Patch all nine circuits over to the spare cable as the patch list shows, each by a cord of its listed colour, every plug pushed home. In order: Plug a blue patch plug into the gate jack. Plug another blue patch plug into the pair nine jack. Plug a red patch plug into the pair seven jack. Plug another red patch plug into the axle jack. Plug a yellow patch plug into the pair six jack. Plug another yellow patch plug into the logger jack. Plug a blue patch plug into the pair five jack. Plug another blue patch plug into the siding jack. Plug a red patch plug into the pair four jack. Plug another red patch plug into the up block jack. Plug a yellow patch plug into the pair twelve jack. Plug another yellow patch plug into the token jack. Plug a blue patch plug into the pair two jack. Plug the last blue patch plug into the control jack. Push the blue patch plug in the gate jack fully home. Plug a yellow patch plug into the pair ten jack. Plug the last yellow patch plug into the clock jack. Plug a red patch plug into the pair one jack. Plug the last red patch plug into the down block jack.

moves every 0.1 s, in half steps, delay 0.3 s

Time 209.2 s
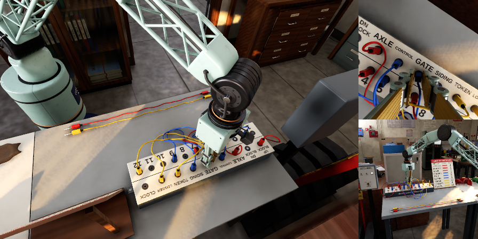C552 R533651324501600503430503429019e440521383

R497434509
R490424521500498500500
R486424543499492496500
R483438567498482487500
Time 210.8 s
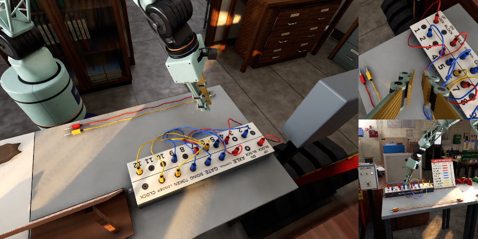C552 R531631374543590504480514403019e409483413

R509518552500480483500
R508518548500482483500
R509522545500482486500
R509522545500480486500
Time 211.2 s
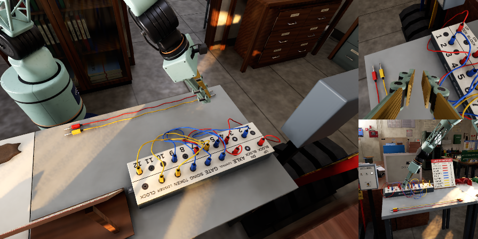C552 R532634386552585510497514401019e408482415

R511524544500480486500
R512526545500480483500
R511526548499480481500
R514532549498478479500
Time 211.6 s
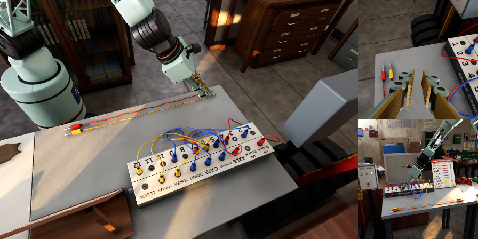C552 R534639396559579516511512401019e411484415

R513538551498476479500
R517546554498476479500
R516554559499478481500
R517554556500482486500
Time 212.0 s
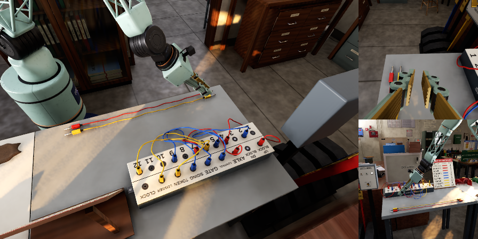C552 R537645406566572524527507404019e418488414

R517550549
R515538536502496496500
R511530524
R506520513
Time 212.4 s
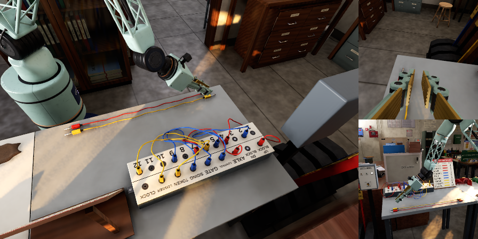C552 R540656418569566531539502408019e429497413

hold
hold
hold
R500510500
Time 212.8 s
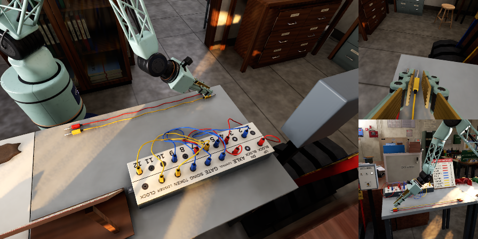C552 R541660421569565531539503408019e433500414

R500520500
R501528502
R500528500
R500524500
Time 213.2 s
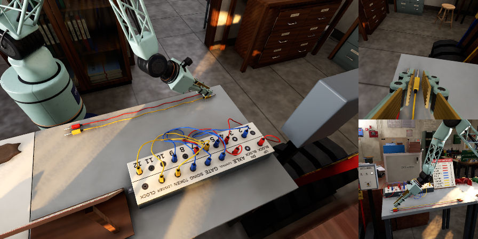C552 R541662421569565532539503408019e435502413

R500518500
R498510501
hold
hold
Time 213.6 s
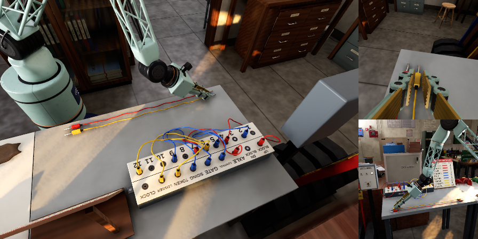C552 R541667421569565532539503408019e438505412

R500500500498502501481
hold
R500500500500500500500
hold
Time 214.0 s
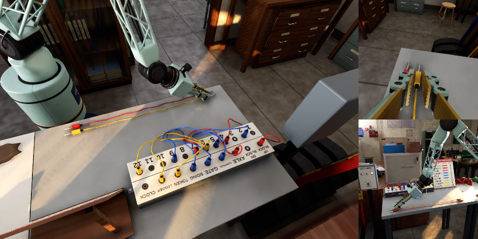C552 R541668421569565531539503408019e438505412

hold
hold
R500486500
R497470499
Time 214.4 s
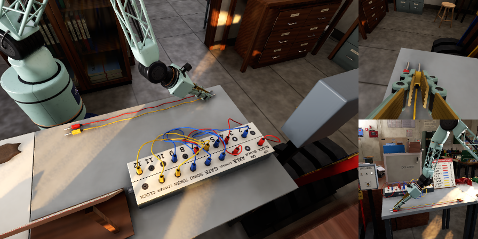C552 R541668421569565531539503408013e438505412

R492454496498500501500
R486446490497498502500
R475436478490492507500
R467436467482486512500
R470448463480484516500
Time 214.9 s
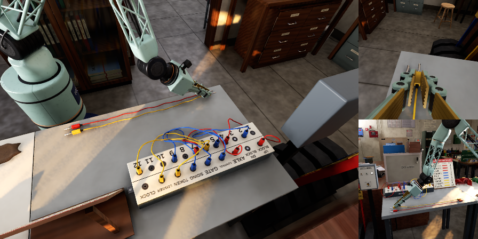C552 R540661421569565531539502408013e432499414

R476464461478486517500
R478472461477486516500
R481472465479486515500
R480476468479488515500
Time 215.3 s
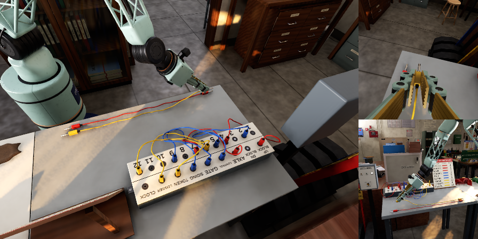C552 R534649414561574529547495412013e419489416

R482478466479488515500
R483480465479488515500
R484482462479488515500
R484480462479488515500
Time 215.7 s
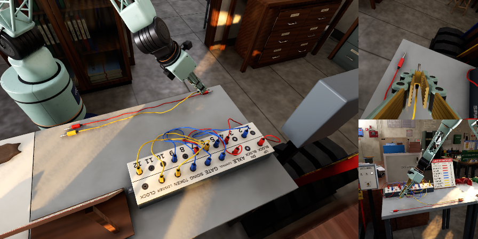C552 R530643407551583523557487419013e413484418

R481476462479486515500
R482478459475486517500
R479478456474484518500
R480476453472484519500
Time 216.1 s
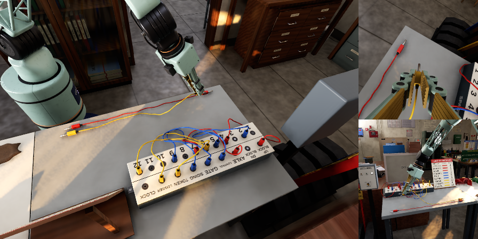C552 R527639400542590515565482427013e409482419

R481476450470484520500
R479476449469482521500
R477476448468482520500
R474476448468482520500
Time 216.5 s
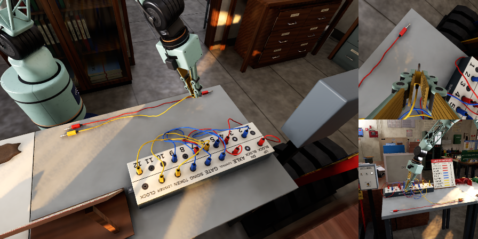C552 R522634391530595503576478439013e408480421

R475478449468482520500
R475482449469482521500
R475486449469484521500
R473486450468484520500
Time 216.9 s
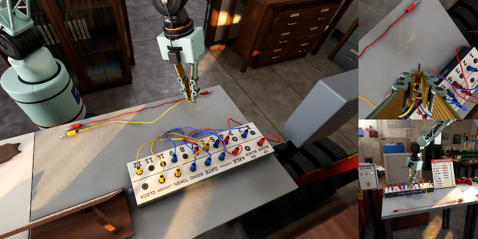C552 R517629381518597486586478455013e407480423

R473488453468482520500
R470490453468482520500
R470492453468482520500
R470494453468482520500
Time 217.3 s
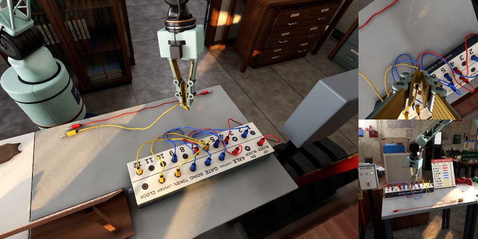C552 R512626371508595469594482471013e408480425

R467494455469482521500
R466500453470484520500
R463500453472486516500
R461506454477488513500
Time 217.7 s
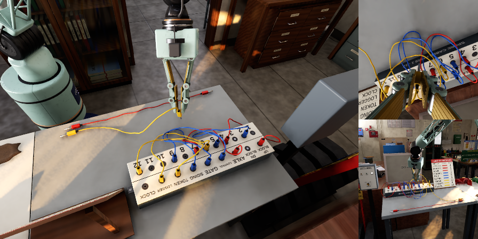C552 R505625361502587451599490487013e409480427

R461506457485492510500
R469506465492496506500
R477504477
R489500488
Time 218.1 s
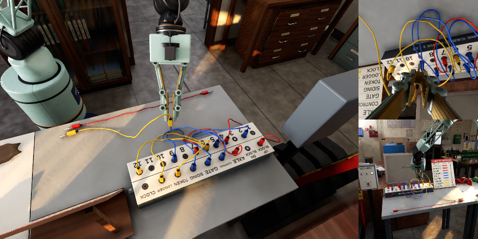C552 R497625351499578437600499498013e409480426

hold
hold
hold
hold
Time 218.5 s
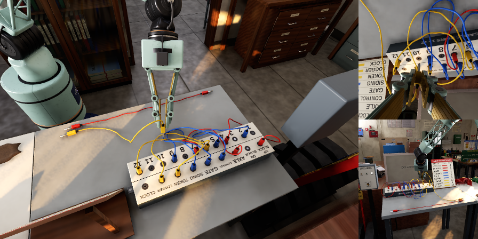C552 R493626347499576435600501499013e408480425

hold
R500504486
R504506471
R509512453500500500500
